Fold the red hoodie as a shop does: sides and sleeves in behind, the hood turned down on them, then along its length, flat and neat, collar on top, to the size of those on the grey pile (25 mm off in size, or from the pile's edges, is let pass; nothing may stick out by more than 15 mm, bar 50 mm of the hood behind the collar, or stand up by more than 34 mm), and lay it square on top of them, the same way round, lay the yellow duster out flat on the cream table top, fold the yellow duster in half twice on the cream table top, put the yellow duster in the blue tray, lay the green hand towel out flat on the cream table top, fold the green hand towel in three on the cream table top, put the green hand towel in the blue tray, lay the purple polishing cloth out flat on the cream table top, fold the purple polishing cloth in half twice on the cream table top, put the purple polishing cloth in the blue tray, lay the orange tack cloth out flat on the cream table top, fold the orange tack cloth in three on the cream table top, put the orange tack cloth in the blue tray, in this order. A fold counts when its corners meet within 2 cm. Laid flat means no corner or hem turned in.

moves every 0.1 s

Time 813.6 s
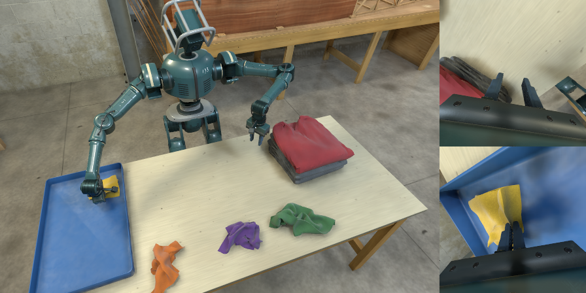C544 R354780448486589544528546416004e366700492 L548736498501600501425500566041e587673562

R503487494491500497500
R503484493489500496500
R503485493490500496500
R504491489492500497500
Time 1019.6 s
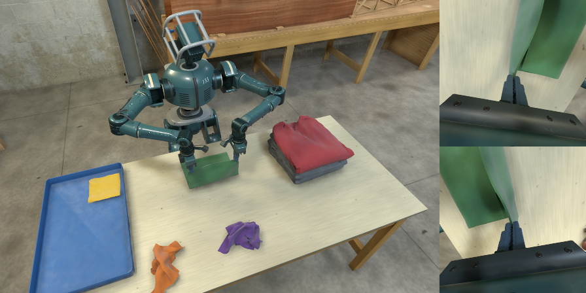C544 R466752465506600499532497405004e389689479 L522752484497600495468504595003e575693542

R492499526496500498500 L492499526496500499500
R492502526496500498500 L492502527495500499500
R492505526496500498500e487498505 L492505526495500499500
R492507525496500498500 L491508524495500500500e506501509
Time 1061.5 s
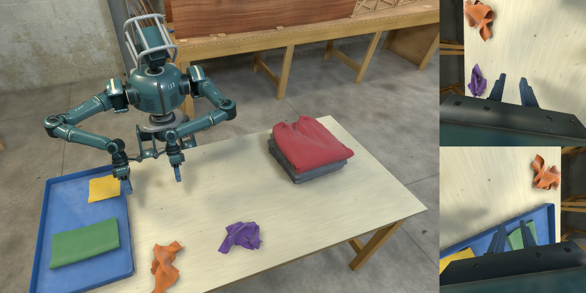C544 R400748429521585451527447420030e318693479 L453748446514585449472553580030e511693510

B501513500
B501510500
B500506500
B499503500
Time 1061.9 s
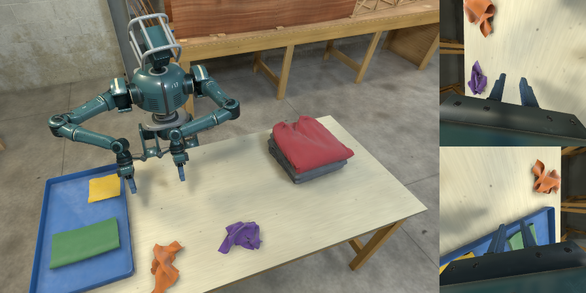C544 R405748430521585451527447420030e322693480 L457748447514585449472553580030e515693511

hold
hold
hold
L513500494497494503520
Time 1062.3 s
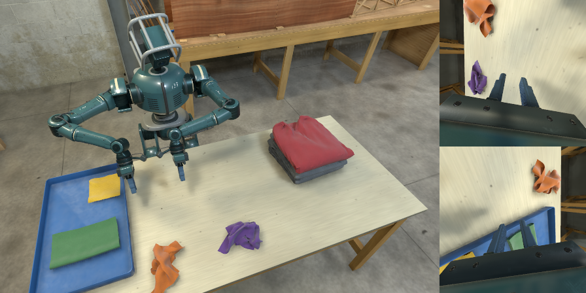C544 R405748430521585451527447420030e322693480 L458748447514584448471553579030e515693512

L526500487494488507500
L531501485493486509500
L531500485493486508500
L530499486493487508500
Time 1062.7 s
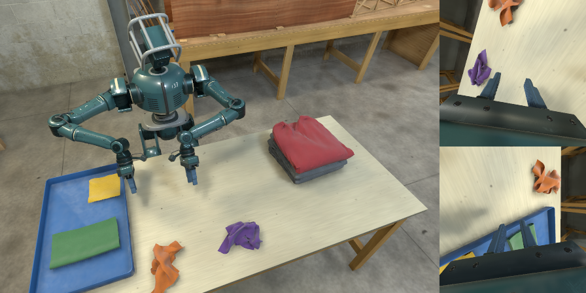C544 R405748430521585451527447420030e322693480 L472748441516581443449556565050e522696516

L530499486493486508500
L531499485493486508500
L531500484493486508500
L530499484493486508500
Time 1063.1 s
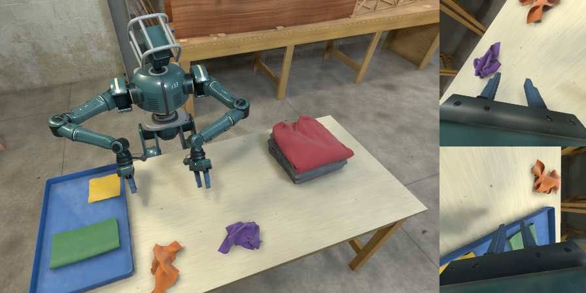C544 R405748430521585451527447420030e322693480 L484748435518577439432555548050e528699521

L530500485493486508500
L530500485493487508500
L529500485493487508500
L526505484492487509500
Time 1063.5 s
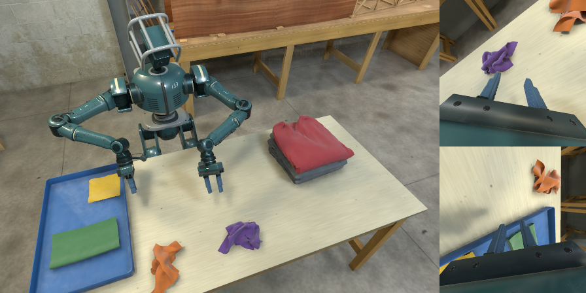C544 R405748430521585451527447420030e322693480 L499748428523572434416548524050e531703524

L522511481492489510500
L521514479492490511500
L521514479492489511500
L521514480491489510500
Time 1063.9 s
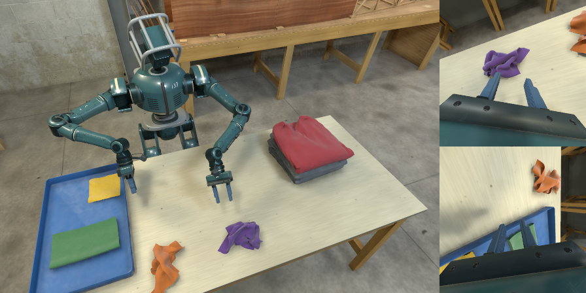C544 R405748430521585451527447420030e322693480 L509754419523567430406535503050e530709524

L520514480491489510500
L520514480492489511500
L520515480492490511500
L520514480491490511500
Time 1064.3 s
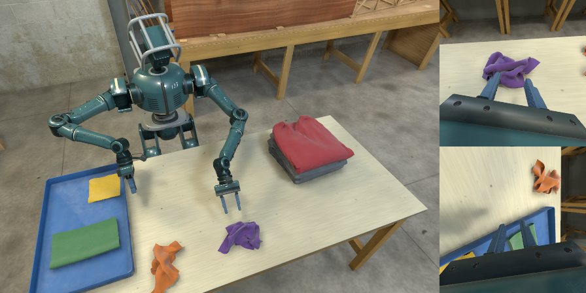C544 R405748430521585451527447420030e322693480 L518761410524562425403518484050e526716523

L519514479491489511500
L520514478492489511500
L519512480492490510500
L511508488495494506500
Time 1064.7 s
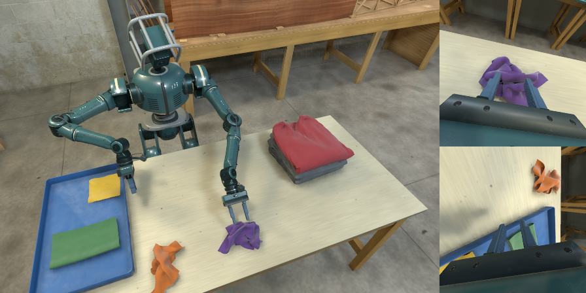C544 R405748430521585451527447420030e322693480 L527767401527557422405500468050e518721518

L503502496
hold
hold
L500510500
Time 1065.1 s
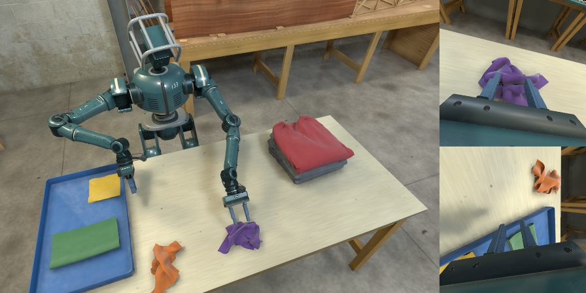C544 R405748430521585451527447420030e322693480 L527767401527556422406500467050e516721518

L499519499
L499523499500500499500
L499520499
L500513500
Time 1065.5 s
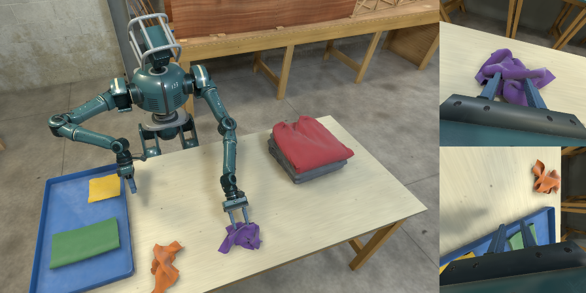C544 R405748430521585451527447420030e322693480 L527777401527556422406501467050e511724516

hold
hold
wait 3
L500501500
L500504500
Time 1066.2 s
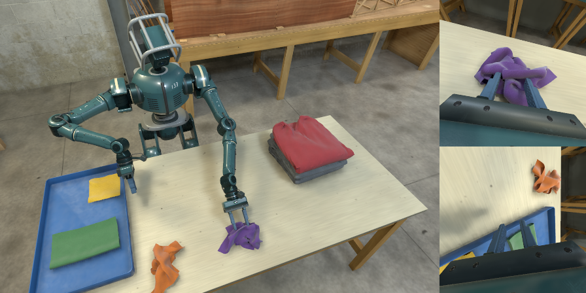C544 R405748430521585451527447420030e322693480 L527777401527556422406501467050e510725516

L499506500
L499506501
L500505501
L501505501
